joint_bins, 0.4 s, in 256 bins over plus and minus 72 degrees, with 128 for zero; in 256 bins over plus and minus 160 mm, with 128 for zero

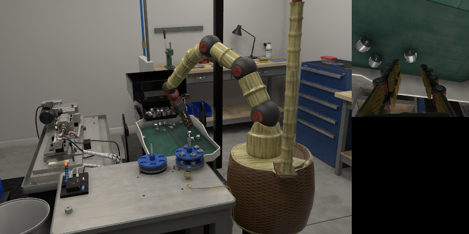R joints 43 32 23 79 -29 57 -60, 421 -509 18, -35 -23 -91, 58 -81 -2, 38. Torso joints 161. Base. Camera 276 1406 690, 11 -95 -31, -99 -10 -4

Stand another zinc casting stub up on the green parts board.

128 129 128 127 128 128 129 74 128 128 128 128
